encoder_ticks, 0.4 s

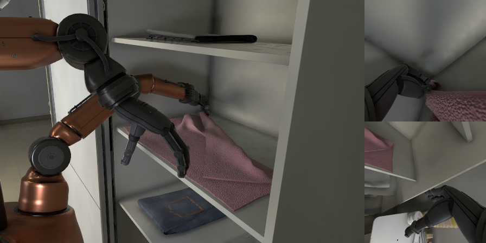R joints -25 3 2 95 -37 59 33, 447 -118 1163, 0 0 -100, 100 0 0, 81, tips 13 -10 103, 18 89 104, 3 90 105, -11 90 102. L joints 41 35 -14 57 -74 22 74, 437 796 1009, 12 47 -87, -30 -82 -49, 0, tips 13 -37 103, 19 -49 106, 3 -48 105, -11 -42 102. Torso joints 12. Camera 567 -532 1373, -17 94 -30, 98 19 3
1764,2077,2076,3134,1624,2724,2429,81,13,-10,103,18,89,104,3,90,105,-11,90,102,2514,2450,1888,2699,1209,2293,2892,0,13,-37,103,19,-49,106,3,-48,105,-11,-42,102,12

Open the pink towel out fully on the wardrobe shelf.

1764,2077,2076,3133,1625,2724,2429,81,13,-10,103,18,89,104,3,90,105,-11,90,102,2524,2458,1901,2679,1225,2299,2868,33,12,-15,104,17,-60,105,4,-60,105,-11,-57,102,12
